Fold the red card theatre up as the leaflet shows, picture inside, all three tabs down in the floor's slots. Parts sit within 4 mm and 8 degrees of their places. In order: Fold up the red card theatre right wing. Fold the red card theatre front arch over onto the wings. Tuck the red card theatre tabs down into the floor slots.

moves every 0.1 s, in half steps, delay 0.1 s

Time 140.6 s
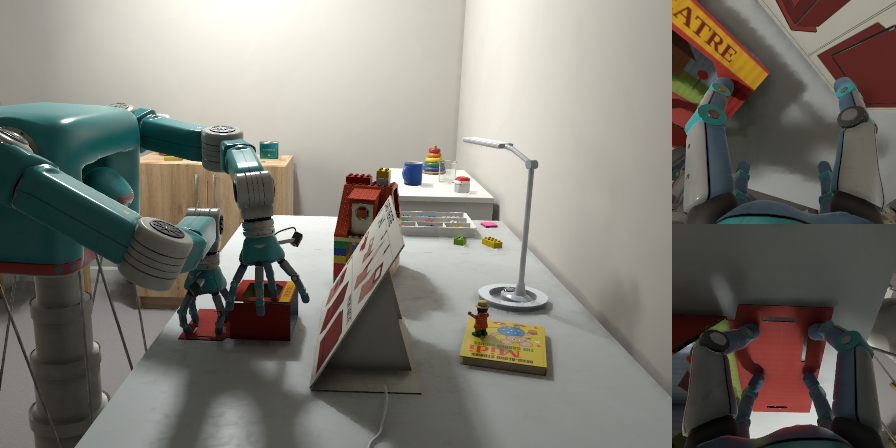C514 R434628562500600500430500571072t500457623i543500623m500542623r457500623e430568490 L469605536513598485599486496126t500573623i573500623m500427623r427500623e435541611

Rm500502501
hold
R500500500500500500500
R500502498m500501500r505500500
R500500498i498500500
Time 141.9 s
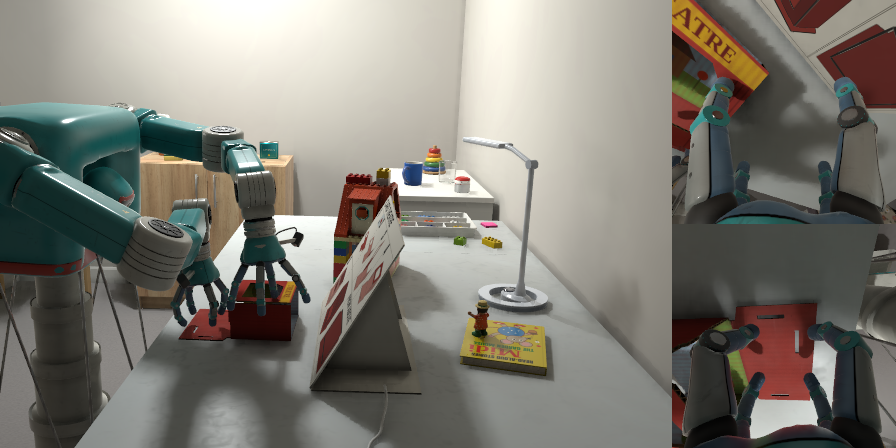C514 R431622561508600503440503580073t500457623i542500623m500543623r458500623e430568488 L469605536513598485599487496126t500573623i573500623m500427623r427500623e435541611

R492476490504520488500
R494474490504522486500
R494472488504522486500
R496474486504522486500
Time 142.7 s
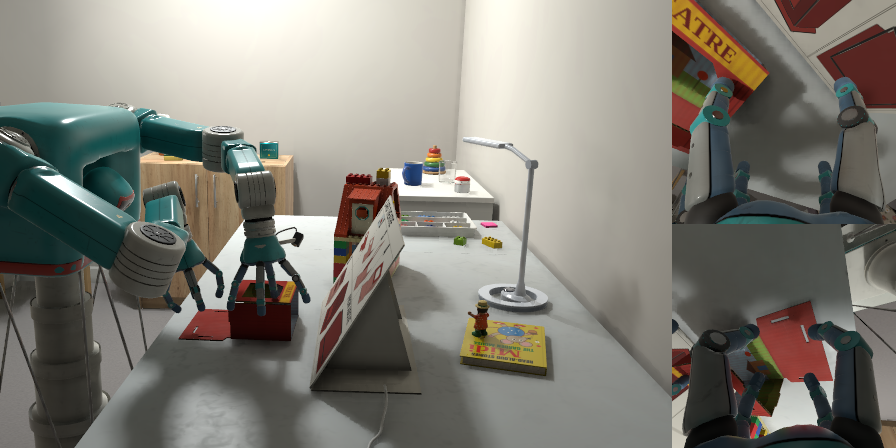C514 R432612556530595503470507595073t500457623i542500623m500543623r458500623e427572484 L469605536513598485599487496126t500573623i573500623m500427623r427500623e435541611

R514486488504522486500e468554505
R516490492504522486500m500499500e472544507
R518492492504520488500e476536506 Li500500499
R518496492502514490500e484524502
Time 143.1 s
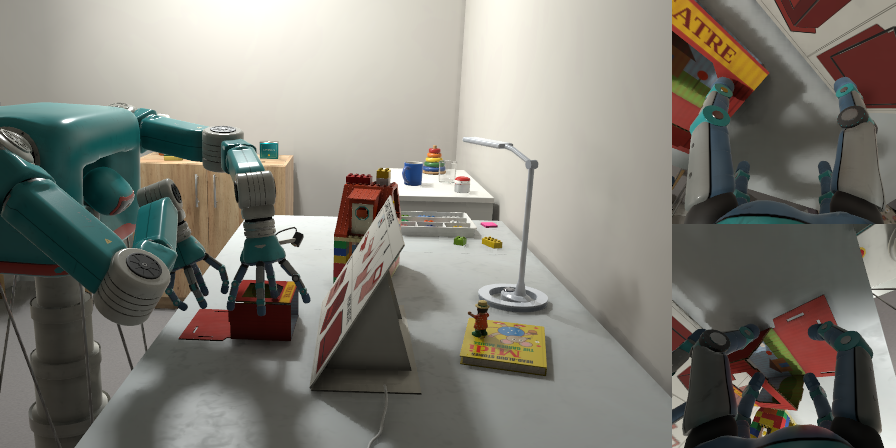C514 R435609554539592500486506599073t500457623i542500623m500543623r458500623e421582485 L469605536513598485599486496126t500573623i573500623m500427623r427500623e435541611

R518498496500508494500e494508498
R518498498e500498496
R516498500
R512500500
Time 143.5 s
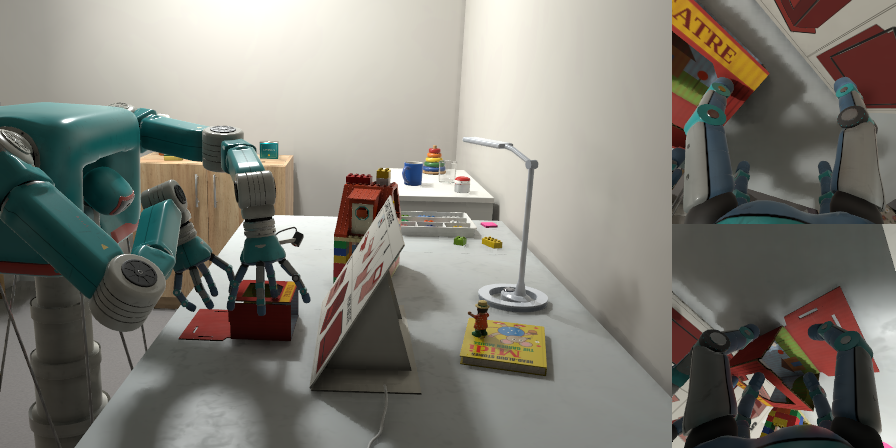C514 R440610553541591498490506599072t500457623i542500623m500543623r458500623e420583485 L469605536513598485599486496126t500573623i573500622m500427623r427500623e435541611

Li500500501
hold
R498498500
hold
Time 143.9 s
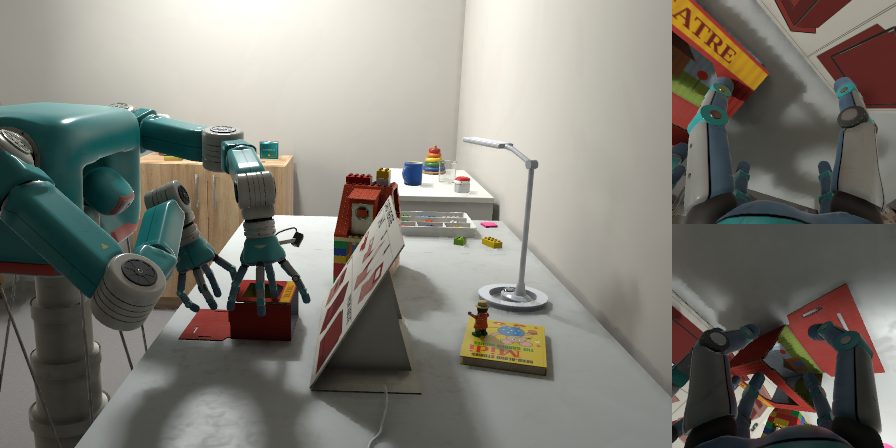C514 R440610553541591498490506599072t500457623i542500623m500543623r458500623e420582485 L469605536513598485599487496126t500573623i573500623m500427623r427500623e435541611

hold
R498500500
R498502500
hold
R500500500
R500502500
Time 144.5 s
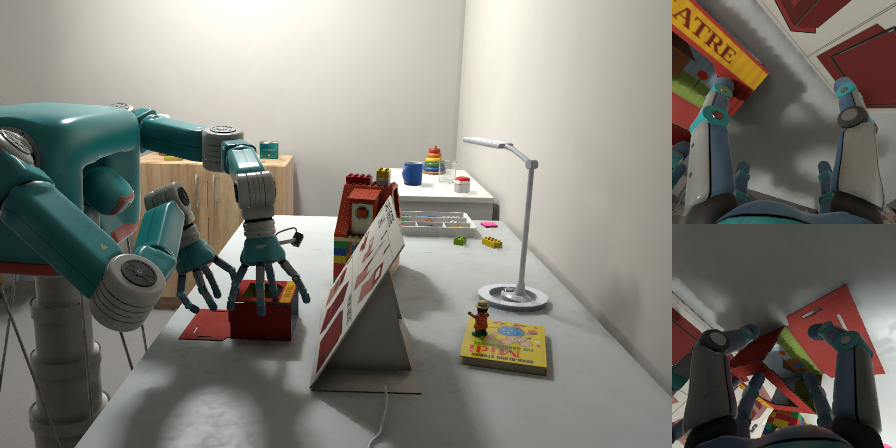C514 R440610553541591499490506599072t500457623i542500623m500543623r458500623e420583484 L469605536513598485599487496126t500573623i573500623m500427623r427500623e435541611

R498502500
R498502500
hold
R500500500
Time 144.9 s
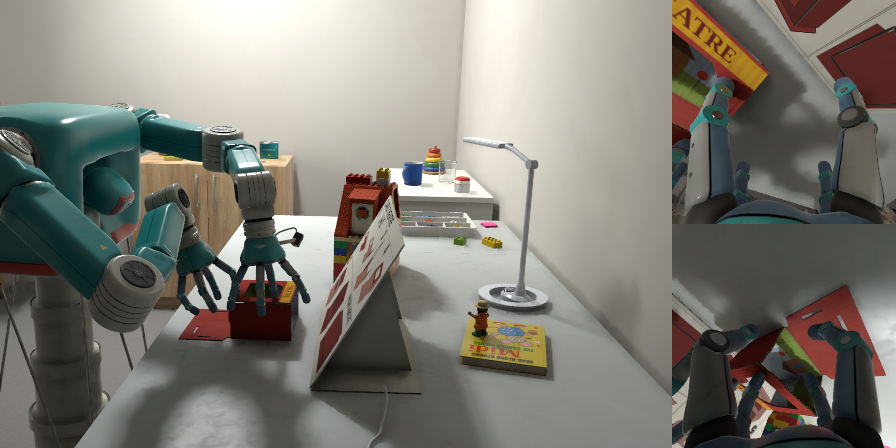C514 R440612553541591499490506599072t500457623i542500623m500543623r458500623e420583484 L469605536513598485599487496126t500573623i573500623m500427623r427500623e435541611

R500500500
R498502498
R498502498
R500500500
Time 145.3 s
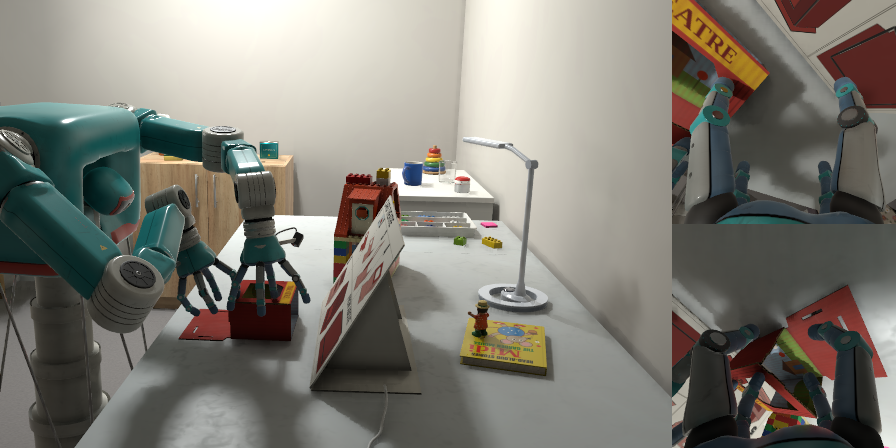C514 R441612552541591498490506599072t500457623i542500623m500543623r457500623e419583484 L469605536513598485599487496126t500573623i573500623m500427623r427500623e435541611

R500500502
R500502502
hold
R498498500
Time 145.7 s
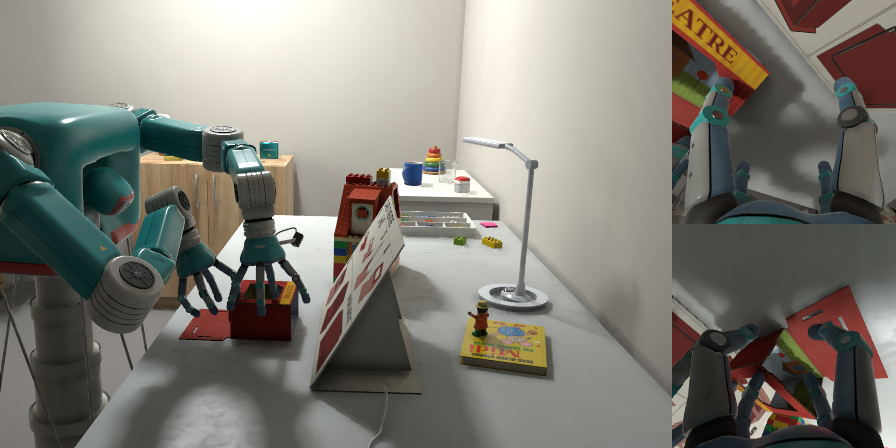C514 R441612553541591499490506599072t500457623i542500623m500543623r457500623e419583484 L469605536513598485599487496126t500573623i573500623m500427623r427500623e435541611

hold
hold
Rr500500499
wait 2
L500490500
L502480502
Rr500500501 L510468506
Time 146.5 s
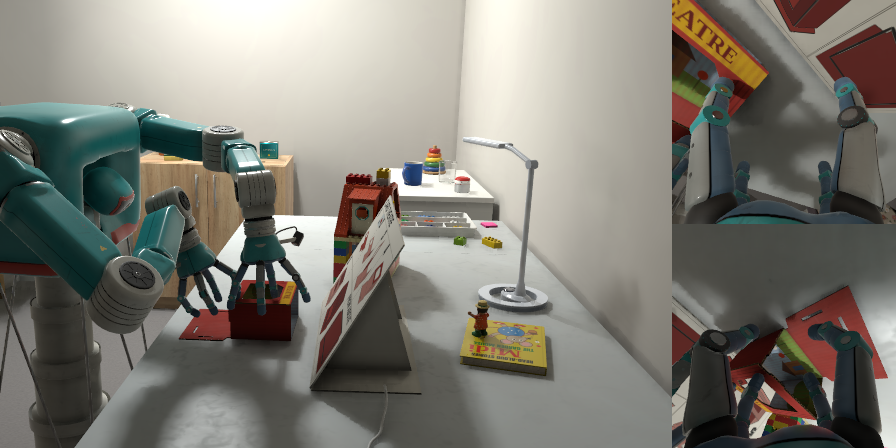C514 R441612553541591499490506599072t500457623i542500623m500543623r457500622e419583484 L470603537513598485599486497126t500573623i573500623m500427623r427500623e436540611

R498498500r501500501 L516464508
L514474506500506500500
L506486504502512500500
L502492504502514500500
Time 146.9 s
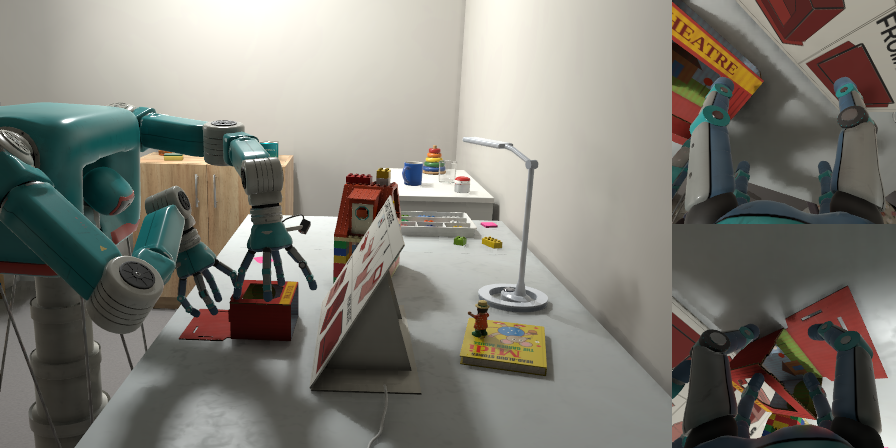C514 R441612553541591499490506599072t500457623i542500623m500543623r457500623e419583484 L473598538512598485599487492126t500573623i573500623m500427623r427500623e436538611

L502492504502516500500
L506490506502520500500
L506488506504522500500
Rr502500500 L506488506504524500500
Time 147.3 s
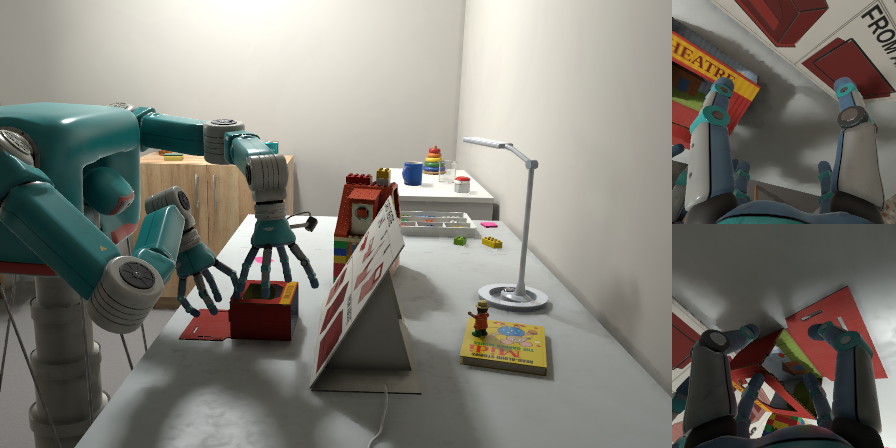C514 R441612553541591499490506599072t500457623i542500623m500543623r457500623e419583484 L474597539510598486597487478126t500573623i573500623m500427623r427500623e436537611

L506488506504524500500
L506490508504526498500
L504490510504528498500
L504488512504530500500
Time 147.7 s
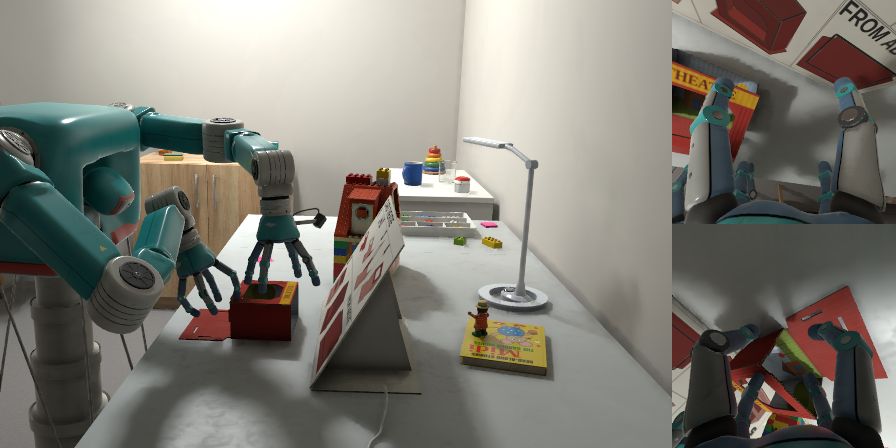C514 R441612553541591499490506599072t500457623i542500623m500543623r457500623e419583484 L475595541508599487590487458126t500573623i573500623m500427623r427500623e436536611

L506488514504530500500
L508490516504530500500
L508490516504532500500
Rr503500500 L506490518504532500500
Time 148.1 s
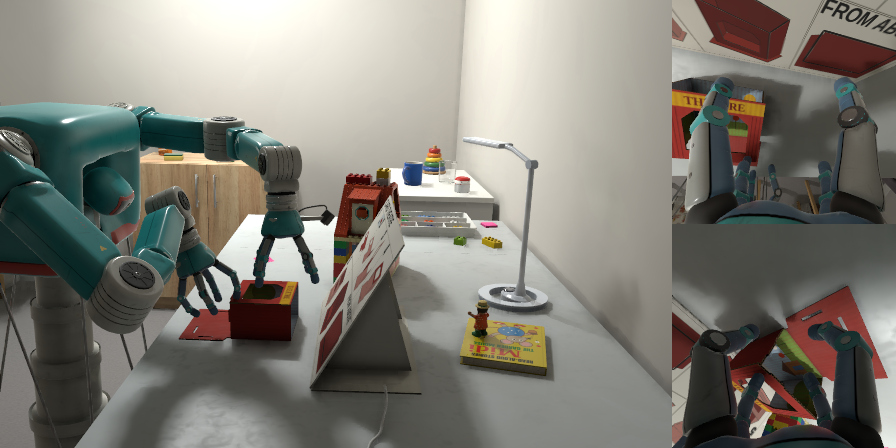C514 R441612553541591499490506599072t500457623i542500623m500543623r457500623e419583484 L477593544505599488578489438126t500573623i573500623m500427623r427500623e436536611

L504492518504532500500
L504494520504534500500
L504494520506534500500
L504492522506534500500
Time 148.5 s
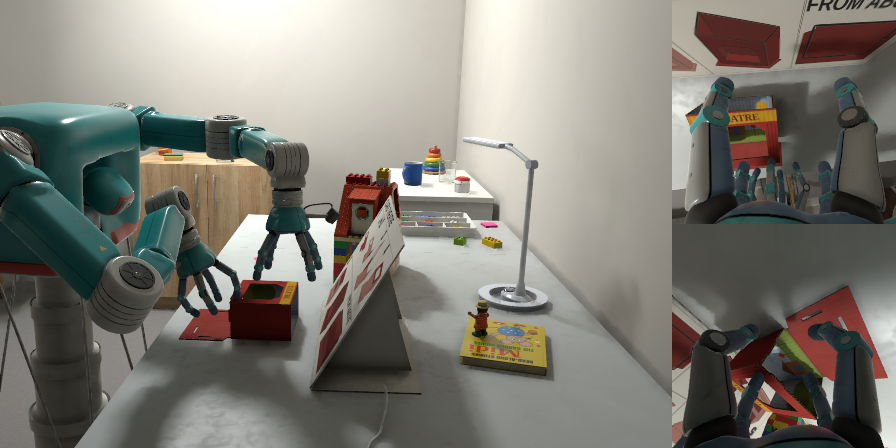C514 R441612553541591499490506599072t500457623i542500623m500543623r457500623e419583484 L478592548502600491559492420126t500573623i573500623m500427623r427500623e437535613

L502492522504534498500
L502494522504534500500
L502494520504534500500
L502494520504532500500
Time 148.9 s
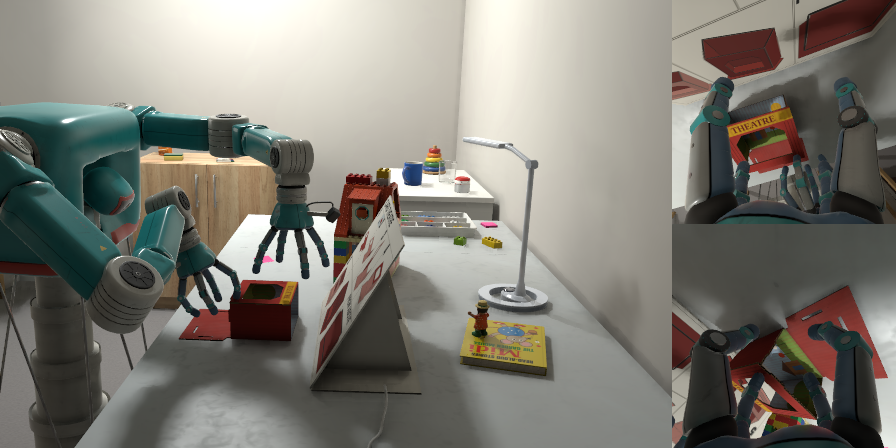C514 R441612553541591499490506599072t500457623i542500623m500543623r457500623e419583484 L479591553501600494536494407126t500573623i573500623m500427623r427500623e438534616

L500498522506532500500
Rr503500500 L498498522506530500500
L498498520504530500500
L498498520504530500500
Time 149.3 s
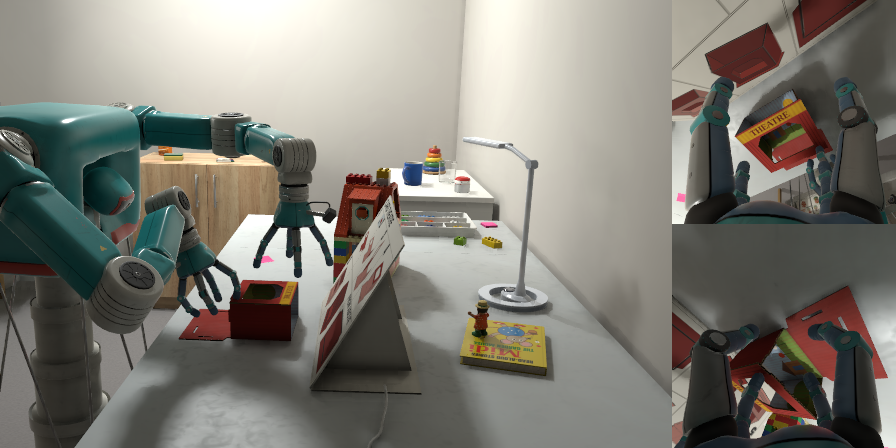C514 R441612553541591499490506599072t500457623i542500623m500543623r457500623e419583484 L480591558500600497514498401126t500573623i573500623m500427623r427500623e439534619

L498498518504528500500
L498496518502522500500
L498496518502516500500
Rr504500500 L498498518502510500500
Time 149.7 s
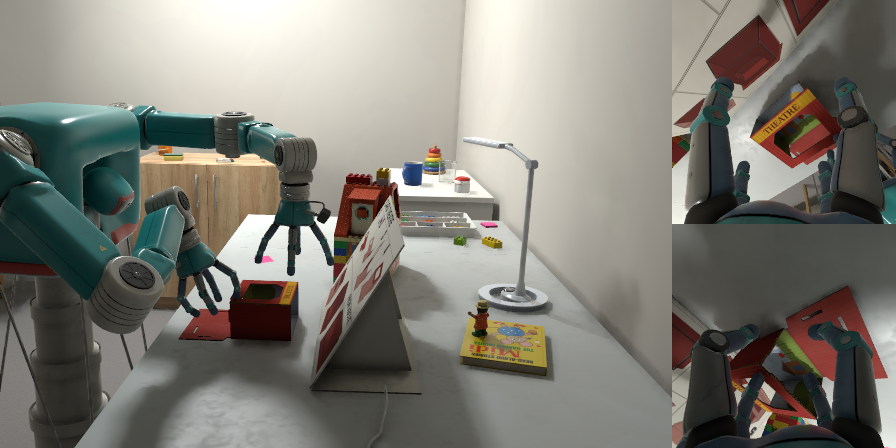C514 R441612553541591499490506599072t500457623i542500623m500543623r457500623e419583484 L480591562499600500496500400126t500573623i573500623m500427623r427500623e441533623

L498498516
L498498514
L498498512
L500498510
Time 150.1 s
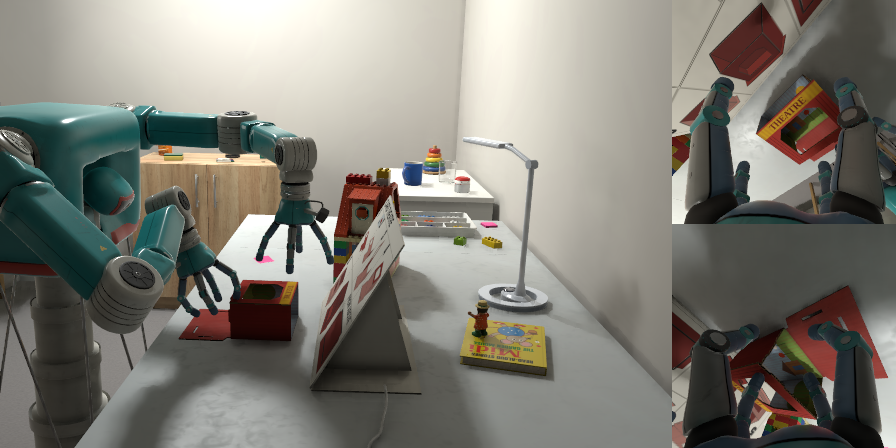C514 R441612553541591499490506599072t500457623i542500623m500543623r457500623e419583484 L480591565499600500494500400126t500573623i573500623m500427623r427500623e442533626

L498498508
L498498504
hold
hold
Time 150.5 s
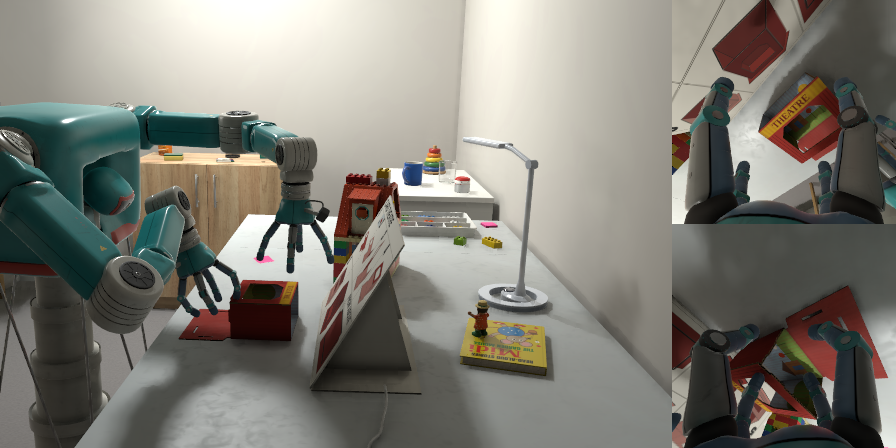C514 R441612553541591499490506599072t500457623i542500623m500543623r457500623e419583484 L480592566499600500494500400126t500573623i573500623m500427623r427500623e442534627

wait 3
Rr504500499 L498496500
hold
L498496500
hold
hold
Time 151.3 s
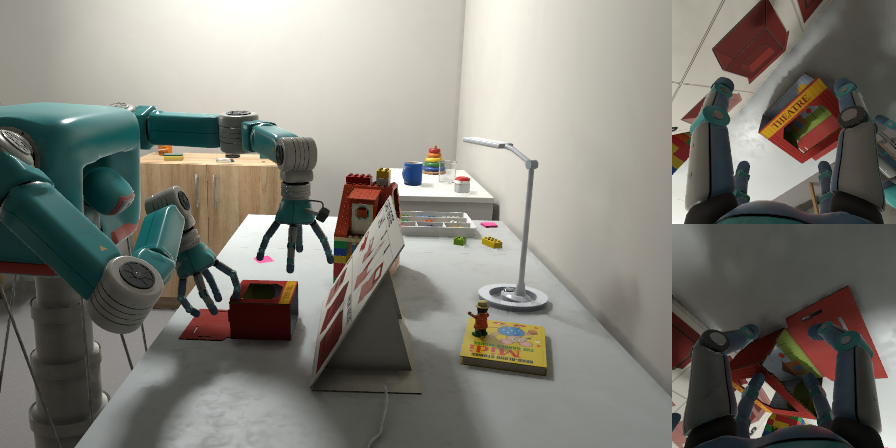C514 R441612553541591499490506599072t500457623i542500623m500543623r458500623e419583484 L480591566499600500494500400126t500573623i573500623m500427623r427500623e442533627

Rr503500500 Lt500502499i502500499m500498499r498500499
Lt500511494i511500494m500489494r489500494
Lt500523486i523500486m500477486r477500486
Lt500528479i528500479m500471479r471500479
Rr503500501 Lt500522481i524500480m500476480r476500480
Lt500512487
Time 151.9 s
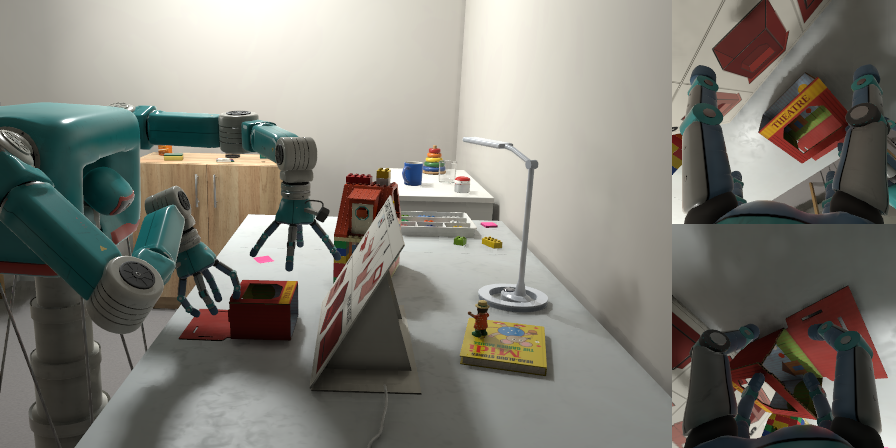C514 R441612553541591499490506599072t500457623i542500623m500543623r458500623e419583484 L480591566499600500494500400126t500597608i596500609m500405609r404500609e442533627

hold
hold
Lt500504496
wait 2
Lt500503497
Rr504500499 L498500500t500494505i492500507m500507507r508500508
L498504500t500488509i488500510m500511509r512500510
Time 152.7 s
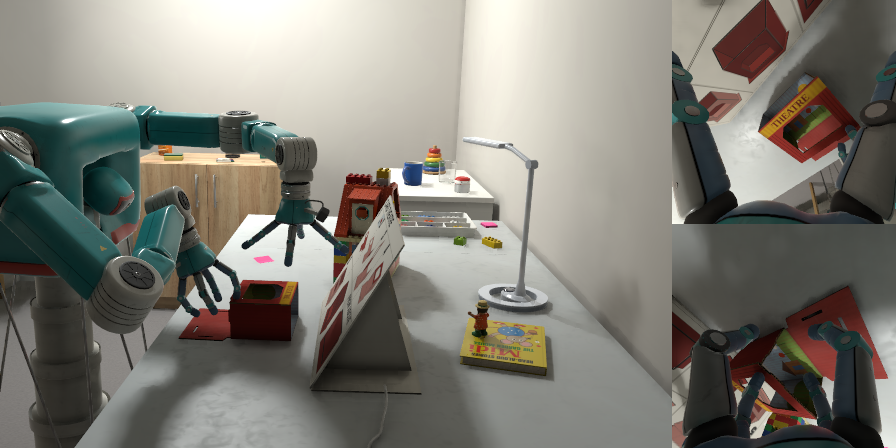C514 R441612553541591499490506599072t500457623i542500623m500543623r457500624e419583484 L480591566499600500494500400126t500603602i604500601m500397601r396500600e442534627

L496508500t500488509i490500509m500510508r511500509
L496508500t500489508i496500502m500504502r504500502
L496510500t500492506i501500498m500499498r499500498
Rr503500500 L496512498i508500493m500493493r492500493
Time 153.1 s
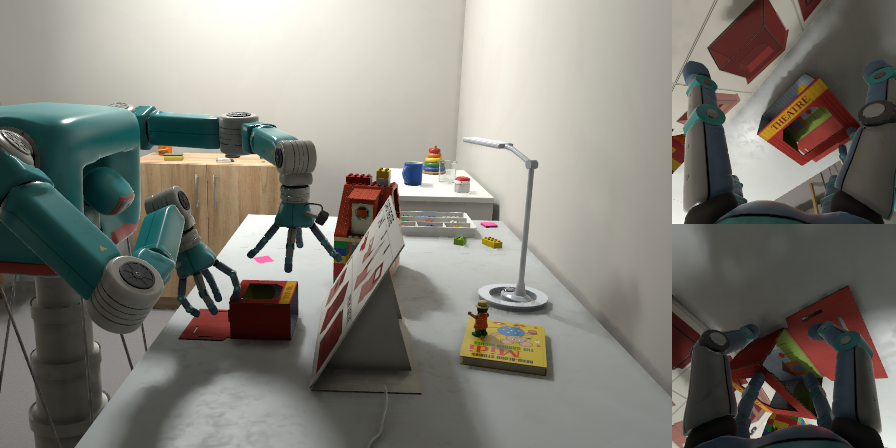C514 R441612553541591499490506599072t500457623i542500623m500543623r458500623e419583484 L479594566499600500494500400126t500589612i590500614m500410614r410500614e442535628

L496514498t500495504i514500486m500486486r486500486
L496514498t500497502i510500490m500489490r490500490
L496514500t500487506i495500504m500504503r505500504
L496516500t500498501i498500501m500499499r502500501
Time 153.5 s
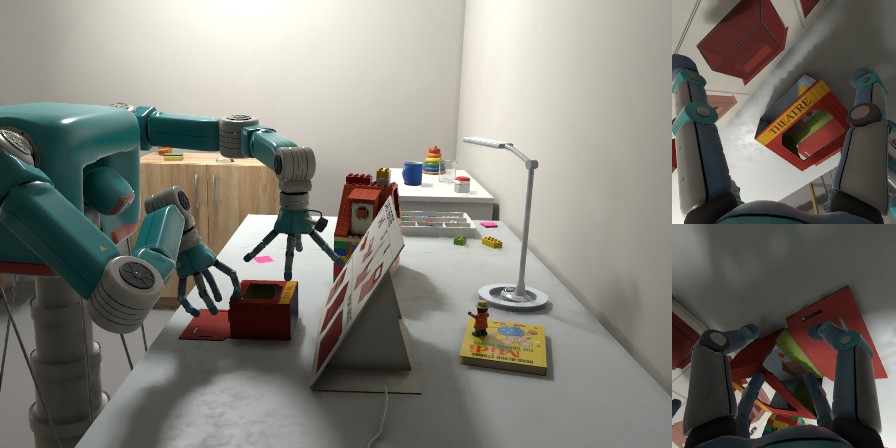C514 R441612553541591499490506599072t500457623i542500623m500543623r458500623e419583484 L479597566499600500494500400126t500584616i599500606m500401606r401500606e442537627

L496516500i496500502m500508505r504500502
L496516500i500500499m500507504r500500499
L496516500i501500498m500508505r499500498
L496514500i502500497m500510506r498500497
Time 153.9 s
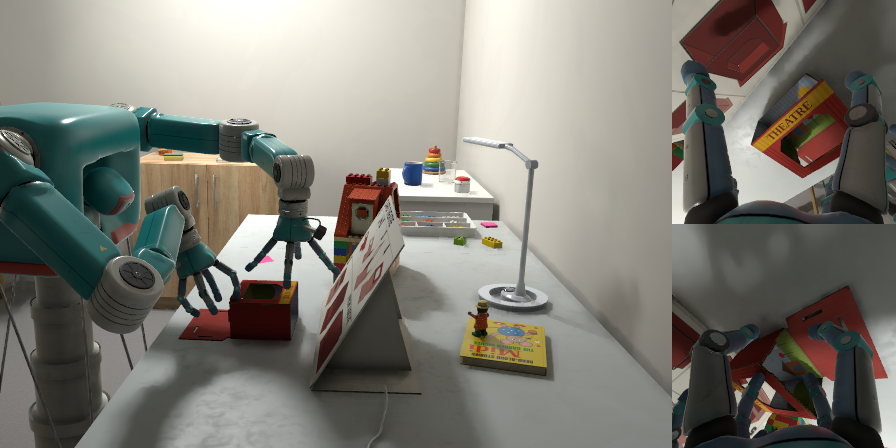C514 R441612553541591499490506599072t500457623i542500623m500543623r458500623e419583484 L478601566499600500494500400126t500582617i591500613m500410612r409500613e442539627

L496512500i505500494m500502501r494500494
L494512500i515500485m500505503r485500485
Rr502500500 L496510500t500490505i501500499m500517508r499500499
L498508500t500500501i510500490m500503502r490500490
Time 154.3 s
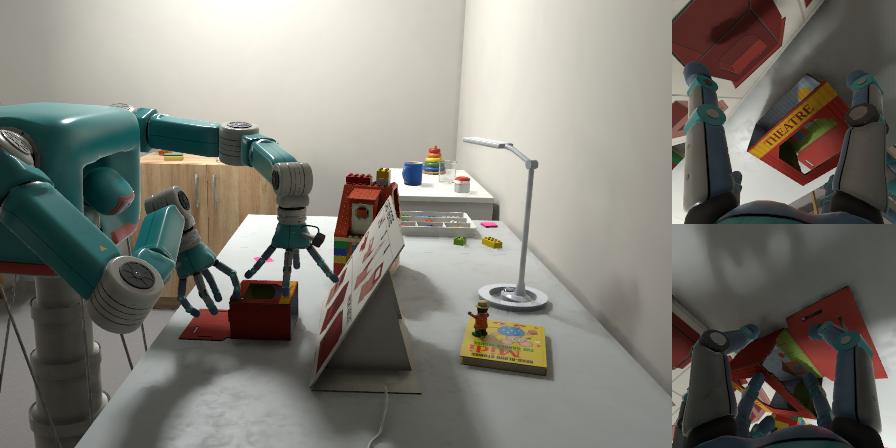C514 R441612553541591499490506599072t500457623i542500623m500543623r458500623e419583484 L478605566499600500494500400126t500582617i595500609m500415616r404500609e442541627

L498504500i497500501r503500501
L498500500i499500500r501500500
Lt500502498i497500501r503500501
Lt500501499i500500499r500500499
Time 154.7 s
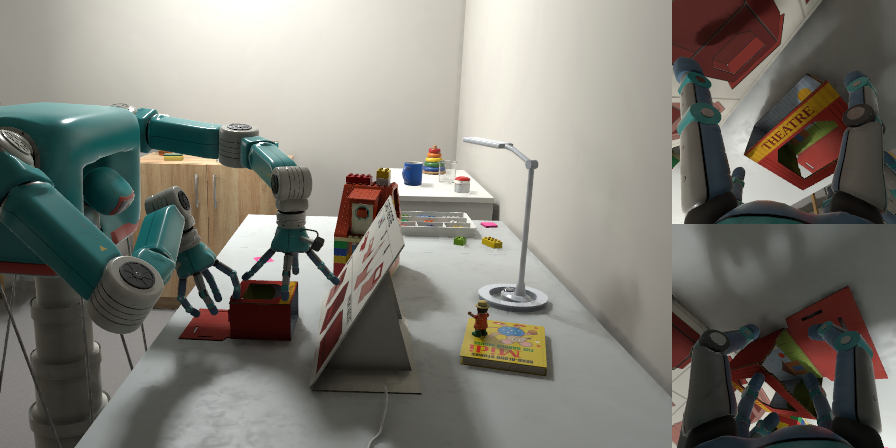C514 R441612553541591499490506599072t500457623i542500623m500543623r457500623e419583484 L478606566499600500494500400126t500582618i592500612m500419618r408500612e442541627

Li502500497r498500497
Rr503500501 Li505500495r486500486
Lt500487505i501500499m500518507r499500499
Lt500499500i512500489m500499500r490500490
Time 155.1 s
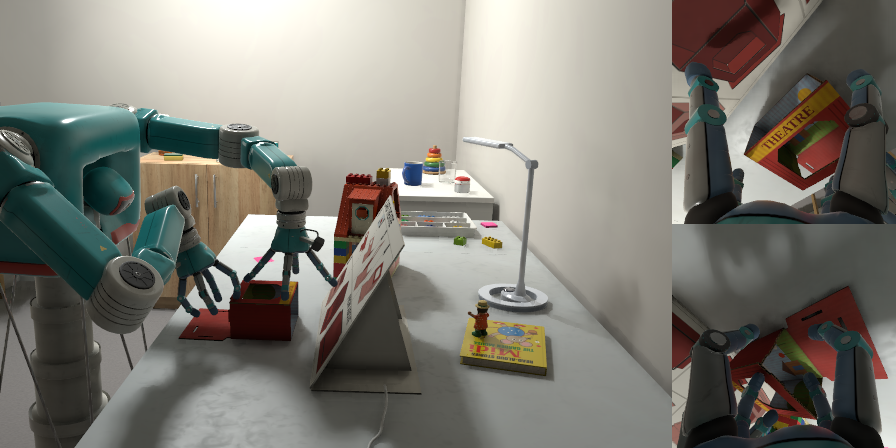C514 R441612553541591499490506599072t500457623i542500623m500543623r457500624e419583484 L478606566499600500494500400126t500581618i591500613m500420618r404500609e442541627

Rr503500500 Lt500502499i503500496m500498499r503500501
Li502500497r500500499
Li494500503r501500500
Li490500506r499500498
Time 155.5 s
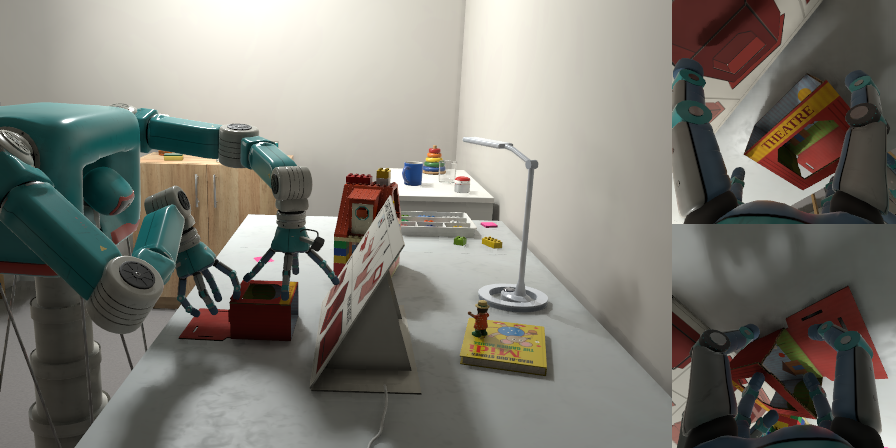C514 R441612553542591499490506599072t500457623i542500623m500543623r457500624e419583484 L478606566499600500494500400126t500582618i592500611m500419618r409500613e442541627

Li490500507r498500497
Rr503500499 L498500500t500493503i494500504m500510505r493500494
L500502500t500482507i482500508m500526509r504500503
L500506502t500501499i498500501m500499499r493500493
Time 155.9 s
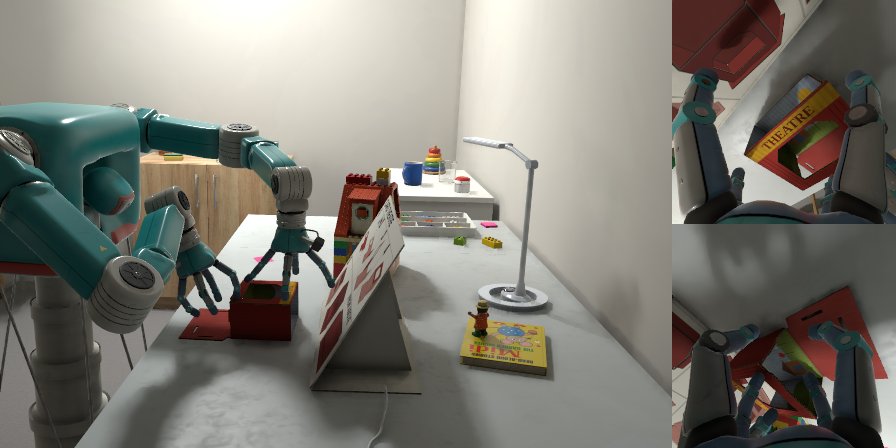C514 R441612553541591499490506599072t500457623i542500623m500543623r457500623e419583484 L478607566499600500494500400126t500576620i582500617m500426621r408500612e442542627

L500508502t500506497m500492496r502500499
L500508500r502500500
L500506500i503500499r508500505
L500506500t500497502i495500503m500504502r502500502
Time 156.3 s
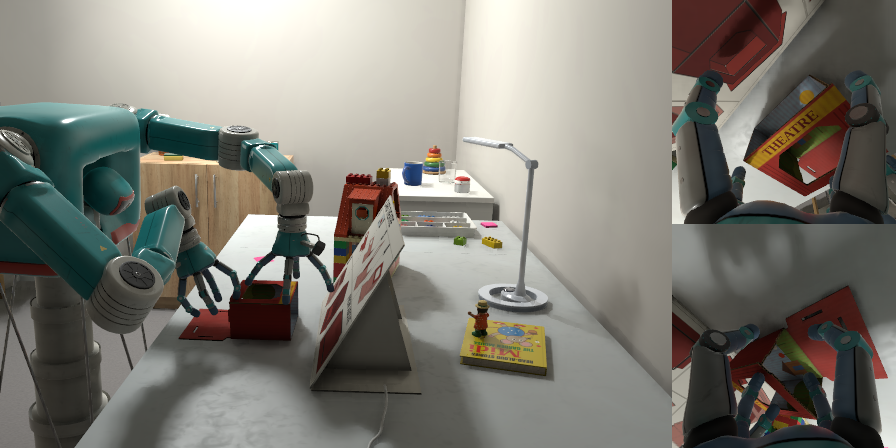C514 R441612553541591499490506599072t500457623i542500623m500543623r457500623e419583484 L478609566499600500494500400126t500582618i582500617m500419618r411500613e441543627

L502508500t500501500i501500500m500499500r507500505
L502506500t500501500i501500500r505500503
L500504500t500502499
Li501500499
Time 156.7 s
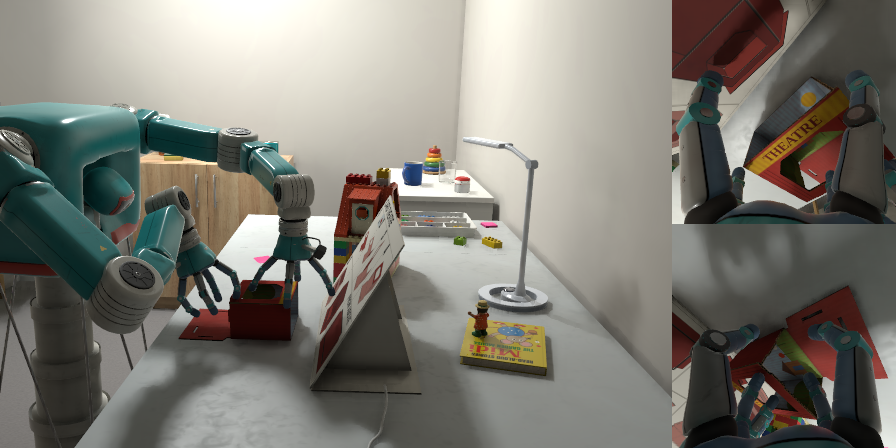C514 R441612553541591499490506599072t500457623i542500623m500543623r457500623e419583484 L479610566499600500494500400126t500582618i582500618m500419618r416500617e441544626

Rr502500500 Lm500499499
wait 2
L496498500
Rr502500501 L494500500500498500500
hold
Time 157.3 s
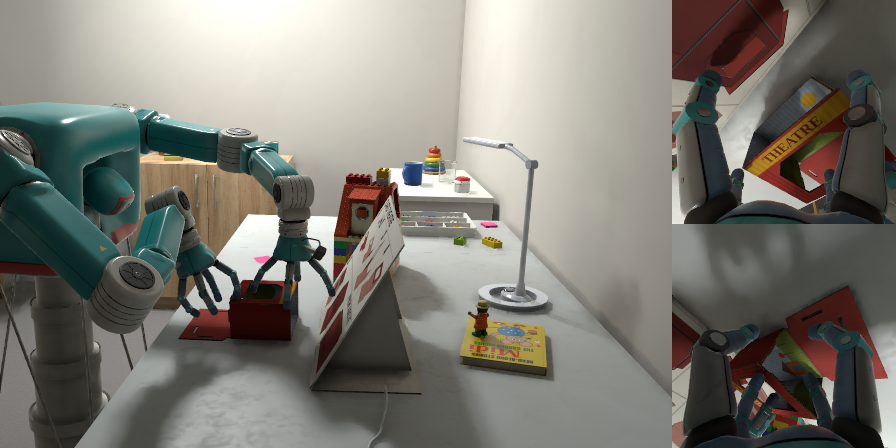C514 R441612553541591499490506599072t500457623i542500623m500543623r457500623e419583484 L478611566499600500495500400126t500582618i582500618m500418617r417500617e441544626

hold
Rr503500500
hold
Lt500495503i496500503m500504503r504500503
Lt500494503i495500503m500505503r505500503
Li495500503m500505503r505500503
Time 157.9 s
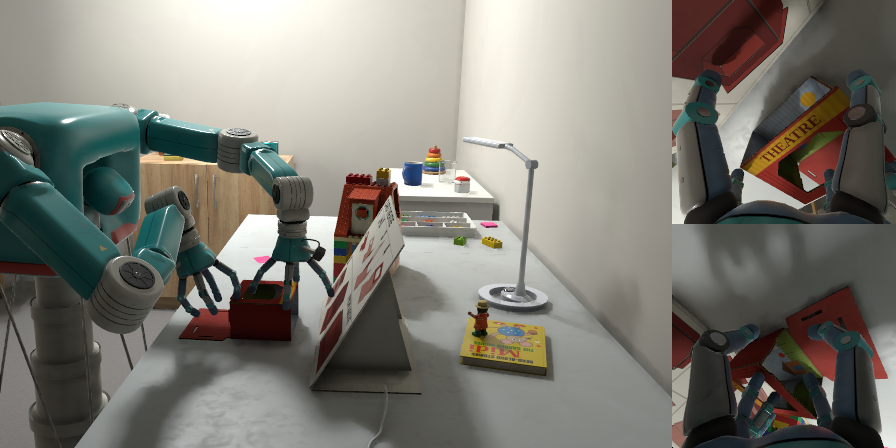C514 R441612553541591499490506599072t500457623i542500623m500543623r457500624e419583484 L478611566499600500495500400126t500582618i582500618m500418618r418500618e441544627

Lt500500499i498500501m500502501r502500501
Lt500498501i494500503m500507503r507500503
Lt500494503i487500505m500513505r513500505
Lt500489504i481500506m500519506r519500506
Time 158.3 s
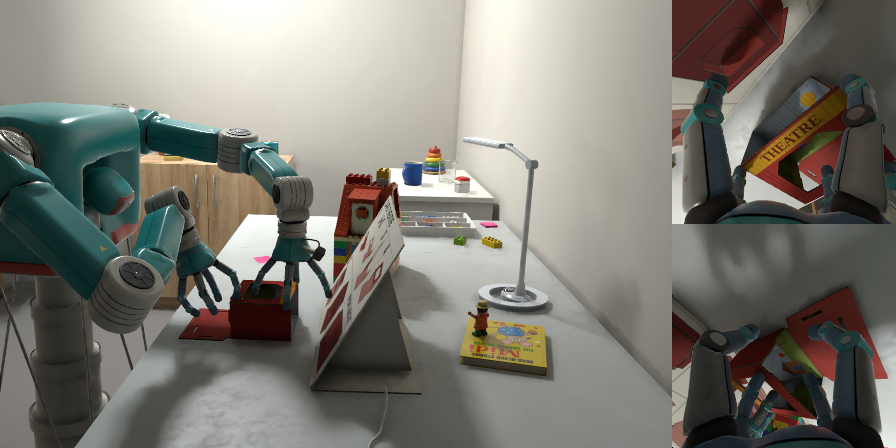C514 R441612553541591499490506599072t500457623i542500623m500543623r457500623e419583484 L478611566499600500495500400126t500576621i574500622m500424621r426500622e441544627

Rr503500499 Lm500518506
Lt500489504i490500503r510500503
Lt500492504i500500501m500513505r500500501
Lt500494503i505500499m500509504r495500499
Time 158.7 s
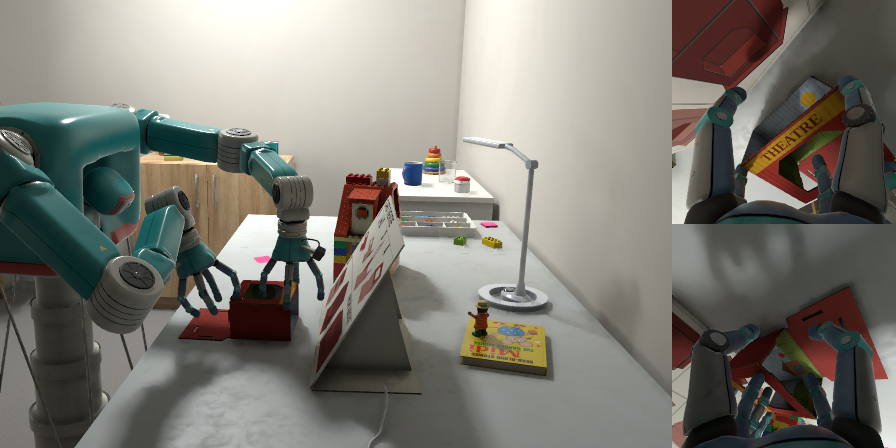C514 R441612553541591499490506599072t500457623i542500623m500543623r458500623e419583484 L478611566499600500495500400126t500576621i560500627m500425621r440500626e441544627

Lt500496502i508500498m500507503r492500498
Li508500498m500505503r492500498
Rr502500500 Lt500497501i507500498m500505502r493500498
Lt500498501i505500498m500504502r495500498
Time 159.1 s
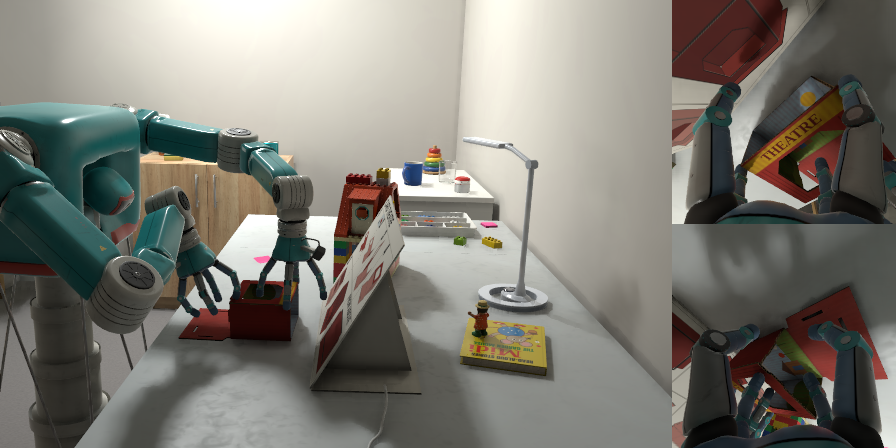C514 R441612553541591499490506599072t500457623i542500623m500543623r458500623e419583484 L478611566499600500495500400126t500576621i568500625m500423621r432500625e441544627

Li504500499r496500499
Li503500499r497500499
Rr502500501 Lm500503501
Lt500498501i501500499r499500499
Li501500499
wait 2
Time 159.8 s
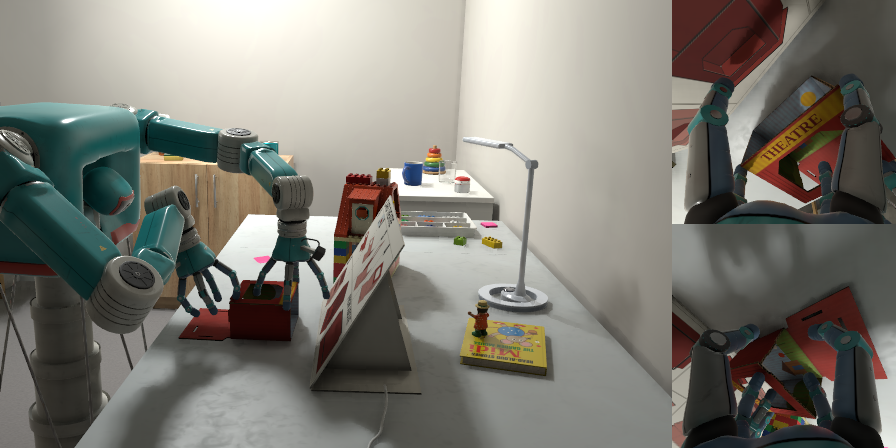C514 R441612553541591499490506599072t500457623i542500623m500543623r458500623e419583484 L478611566499600500495500400126t500577621i574500623m500423621r426500623e441544627

Lr499500500
Li501500500
Rr501500500
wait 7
Lt500501499m500502501
Rr501500499 Lt500502499
hold
Lt500501499
hold
hold
Rr500500501
hold
Lm500502501
hold
hold
hold
hold
Lm500502501
hold
hold
hold
hold
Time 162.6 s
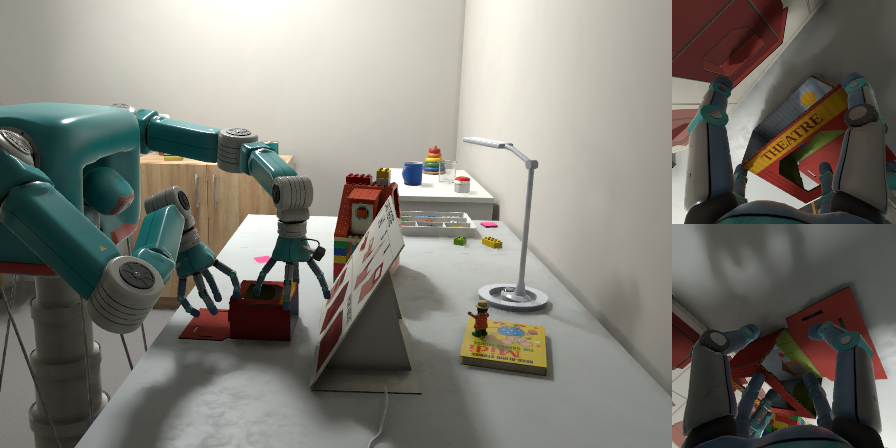C514 R441612553541591499490506599072t500457623i542500623m500543623r457500623e419583484 L478611566499600500495500400126t500579619i574500623m500424621r426500623e441544626

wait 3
Lt500488504i491500501m500501501r509500501
Lt500484504i487500501r512500501
Lt500489503i488500500m500501500r512500500
Lt500497502i496500502m500514505r504500502
Lt500495503i491500504m500527508r510500504
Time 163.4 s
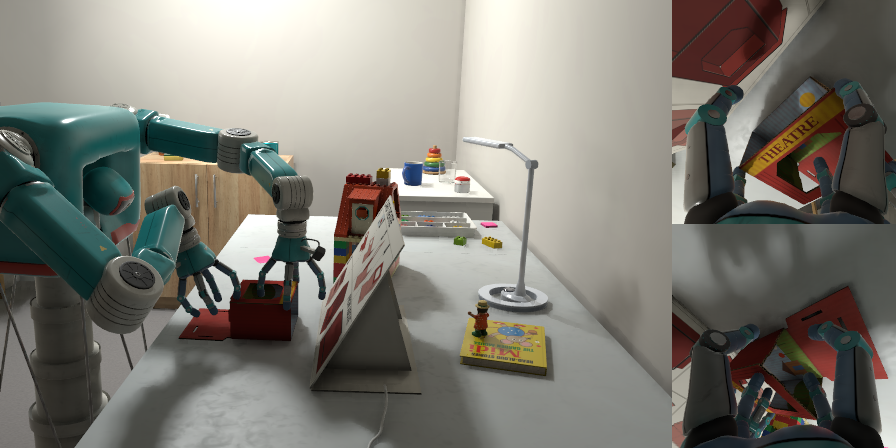C514 R441612553541591499490506599072t500457623i542500623m500543623r457500623e419583484 L478611566499600500495500400126t500572622i562500624m500421620r438500624e441544626

Lt500489505i484500505m500535509r516500505
Lt500485505m500530507r517500503
Lt500479506i485500500m500529506r515500500
Lm500527506
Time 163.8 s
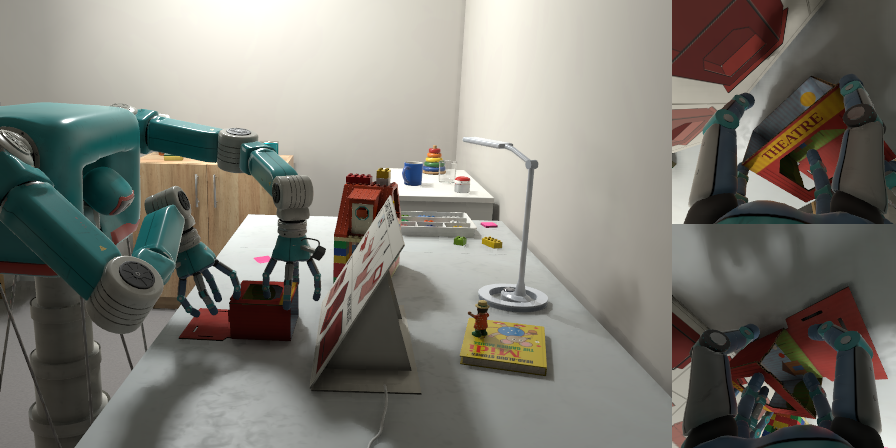C514 R441612553541591498490506599072t500457623i542500623m500543623r457500623e419583484 L478611566499600500495500400126t500577621i547500628m500427622r454500628e441544627

Rr502500500 Lt500479506
hold
Lt500482506i504500500m500525506r496500500
Lt500486505i510500500m500519505r490500500
Lt500489504i514500499m500515504r486500499
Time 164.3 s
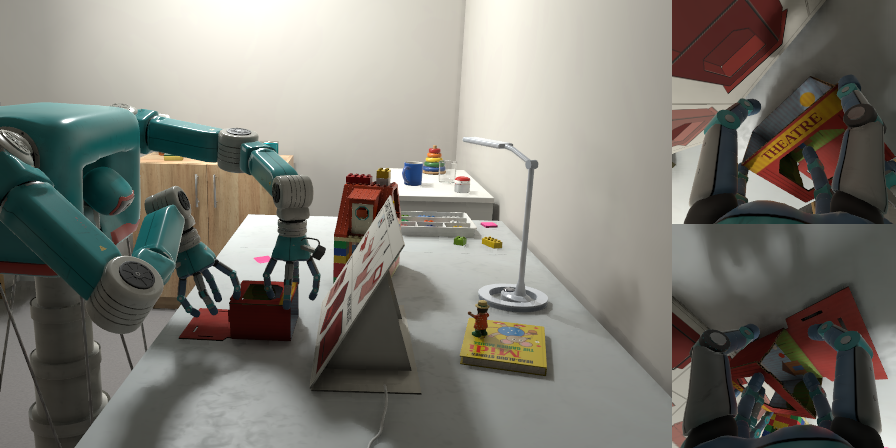C514 R441612553541591499490506599072t500457623i542500623m500543623r457500623e419583484 L478611566499600499495499400126t500576621i545500627m500426622r455500627e441544627

Lt500488504i510500499r490500499
Rr502500499 Lt500482506i498500500m500524506r503500500
Lt500480506i490500500m500529506r511500500
Lt500480506i489500500
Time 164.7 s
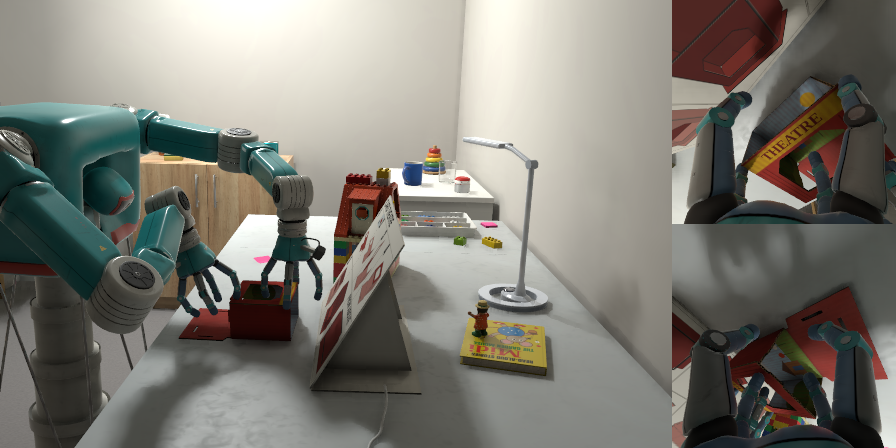C514 R441612553541591499490506599072t500457623i542500623m500543623r457500623e419583484 L478611566499600499495499400126t500576621i550500627m500426622r451500627e441544627

Rr502500500 Li492500500
hold
hold
Lt500484505i506500500m500523506r494500500
Lt500488505i512500500m500518506r489500500
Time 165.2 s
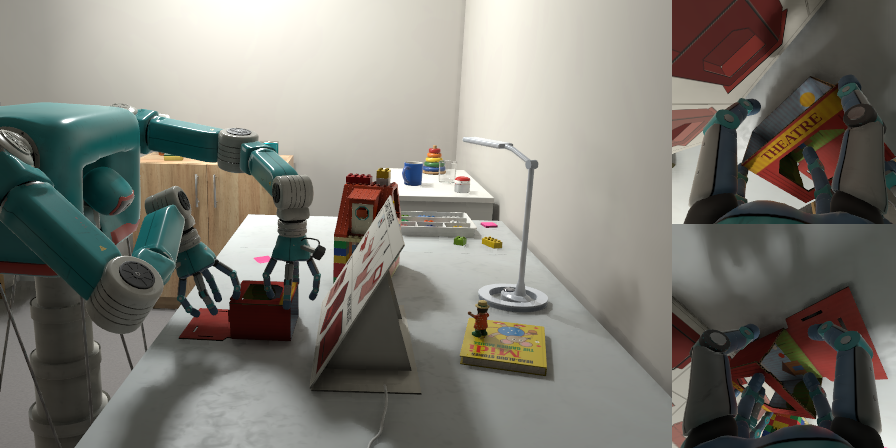C514 R441612553541591499490506599072t500457623i542500623m500543623r457500623e419583484 L478611566499600499495499400126t500576621i542500627m500426622r458500627e441544627

R498496500 Lt500491503i517500499m500513504r484500499
R498490500 Lt500487505i506500500m500519506r494500500
R498484500 Lt500481506i492500500m500528506r508500500
R496480500r499500500 Lt500480506i487500500m500529506r513500500
